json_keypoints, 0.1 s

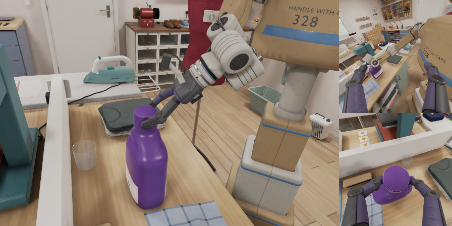R 576 -374 238, 27 -66 -70, -93 -38 0, 50, tips 0 -33 145, 0 34 146. L 299 115 564, -11 -95 -29, -98 16 -14, 126, tips 0 75 146, 0 -74 147. Camera 991 -158 519, -81 -31 -50, -39 92 6
{"right": {"points": [542.9, -294.5, 321.5, 608.0, -360.4, 237.7, 543.6, -386.8, 237.4], "thumb": [0.0, -32.5, 144.8], "index": [0.0, 33.7, 145.8]}, "left": {"points": [313.0, 228.7, 598.8, 228.0, 126.6, 553.2, 370.7, 103.0, 573.8], "thumb": [0.0, 74.6, 146.0], "index": [0.0, -74.1, 146.5]}}

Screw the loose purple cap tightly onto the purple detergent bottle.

{"right": {"points": [553.3, -292.1, 312.9, 600.2, -367.6, 227.8, 546.8, -381.0, 228.0], "thumb": [0.0, -6.7, 137.3], "index": [0.0, -5.9, 131.2]}, "left": {"points": [314.2, 228.9, 598.7, 229.1, 126.8, 553.0, 371.8, 103.2, 573.7]}}
